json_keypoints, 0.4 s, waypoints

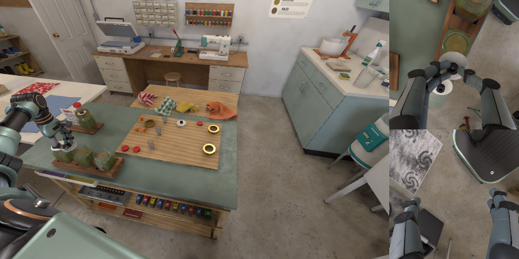R 49 -298 641, -18 -5 -98, 61 78 -15, 126, tips 0 -75 146, 12 74 147, -12 74 147. L 346 777 1032, 1 -1 -100, -88 -48 0, 11, tips 0 14 145, 12 -15 146, -12 -13 146. Base. Camera 123 43 1588, 68 26 -69, 37 -93 1
{"right": {"points": [70.1, -291.7, 759.0, 4.5, -354.5, 651.8, 93.6, -240.7, 630.2], "thumb": [0.0, -74.9, 145.6], "index": [11.5, 73.7, 146.7], "middle": [-11.5, 73.7, 146.7]}, "left": {"points": [345.2, 778.2, 1152.2, 332.5, 770.0, 1032.1, 359.9, 785.0, 1032.3], "thumb": [0.0, 14.4, 144.8], "index": [11.5, -15.0, 146.1], "middle": [-11.5, -12.8, 145.6]}, "base": [0.0, 0.0, 0.000]}

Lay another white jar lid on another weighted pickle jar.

{"right": {"points": [72.8, -295.6, 757.2, 7.0, -357.6, 649.7, 96.0, -243.6, 628.7], "index": [11.5, 73.6, 146.8], "middle": [-11.5, 73.6, 146.8]}, "left": {"points": [348.2, 771.2, 1155.2, 340.0, 766.4, 1035.2, 357.6, 776.0, 1035.3], "thumb": [0.0, 2.2, 139.2], "index": [11.5, -3.8, 141.8], "middle": [-11.5, -4.0, 142.4]}, "base": [0.8, -2.8, -0.001]}
